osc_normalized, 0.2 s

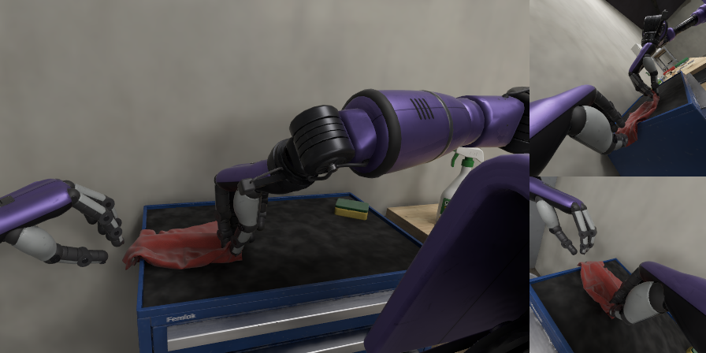R 669 393 48, 16 6 -98, 92 34 17, 0, tips 26 73 218, 37 94 221, 7 89 220, -22 88 213, -48 91 191. L 723 660 41, 34 -60 -72, -37 62 -69, 18, tips 26 -60 218, 37 -103 220, 7 -106 219, -22 -105 213, -48 -109 191. Camera 12 541 431, 90 -29 -32, -29 -96 5

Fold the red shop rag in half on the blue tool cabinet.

[-0.001, 0.000, 0.000, 0.000, 0.000, 0.000, 1.00, 0.000, 0.000, 0.000, 0.000, 0.000, 0.000, 0.000, 0.000, 0.000, 0.000, 0.000, 0.000, 0.000, 0.000, 0.000, 0.034, -0.008, 0.144, 0.183, 0.116, 0.023, 0.85, 0.004, -0.035, -0.015, 0.000, 0.004, -0.006, 0.000, 0.008, -0.003, 0.000, 0.021, 0.000, -0.001, 0.027, 0.000]
